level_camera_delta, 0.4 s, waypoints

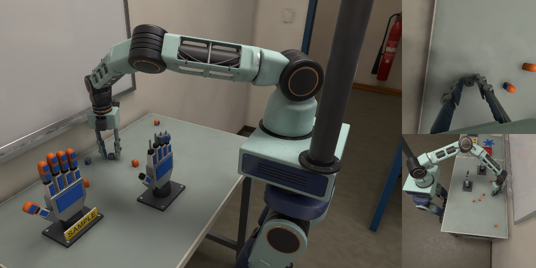R -333 619 969, 0 100 5, 100 0 -1, 38. Base. Camera 644, 0 48 88, 100 -1 0

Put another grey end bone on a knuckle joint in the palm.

R500500500500500500463 B500500500
